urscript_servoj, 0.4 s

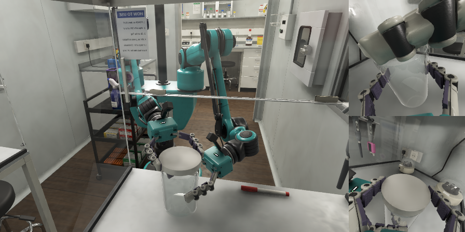R joints -30 61 145 29 14 -30, 745 275 161, 78 59 -22, 61 -80 0, 110. L joints 26 73 149 77 75 -87, 742 265 78, 64 -73 -23, -75 -66 0, 95. Torso joints 195. Camera 1200 374 491, -89 -22 -40, -23 97 -3
servoj([-0.5296, 1.0610, 2.5363, 0.4998, 0.2487, -0.5155]) # right
rq_move(14) # right
servoj([0.4624, 1.2789, 2.5954, 1.3367, 1.3177, -1.5153]) # left
rq_move(46) # left
set_torso([0.195])

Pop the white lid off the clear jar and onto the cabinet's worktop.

servoj([-0.5613, 0.9034, 2.6662, -0.1973, 0.2998, 0.1995]) # right
rq_move(46) # right
servoj([0.4717, 1.2734, 2.5992, 1.3323, 1.3270, -1.5166]) # left
rq_move(0) # left
